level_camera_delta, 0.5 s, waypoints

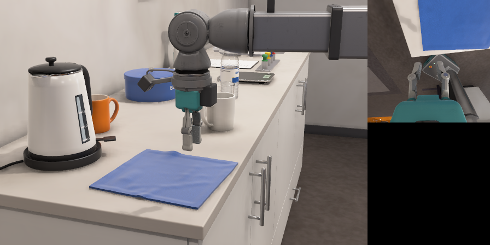R 11 272 785, 0 100 0, 40 0 92, 30. Camera 396, 0 29 96, 100 1 0

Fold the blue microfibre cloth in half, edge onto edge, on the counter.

R501570500
